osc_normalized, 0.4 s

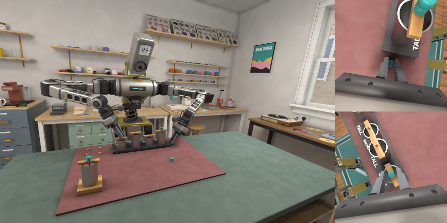R 369 -148 941, 13 48 -87, 96 -27 -1, 29. L 384 165 867, 0 -50 -87, -100 1 0, 16. Base. Camera 1201 -246 1269, -89 40 -22, 40 92 6

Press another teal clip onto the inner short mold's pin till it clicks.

[0.086, 0.093, 0.207, 0.000, 0.000, 0.000, 0.47, -0.001, -0.003, 0.261, 0.000, 0.000, 0.000, 0.99, 0.000, 0.000, 0.000]
